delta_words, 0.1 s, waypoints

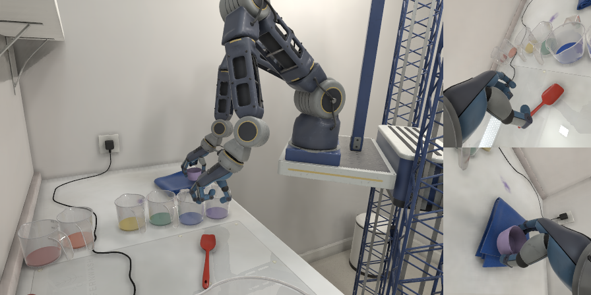R -99 435 1122, -2 99 14, -99 0 -11, 51, tips 13 10 104, 20 73 105, 6 73 105, -8 35 48. L -19 352 695, 6 100 0, 100 -6 0, 29, tips 13 -11 90, 13 -69 92, 5 -36 62, -9 -34 55. Camera 494, 1 28 96, 100 -2 0

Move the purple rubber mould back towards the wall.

R left 14 up 18 away 17 tipaway 0 close 14t500505500i500498500m500496500r500500500 L right 0 open 1t500500500i499500500m500500500r500500500
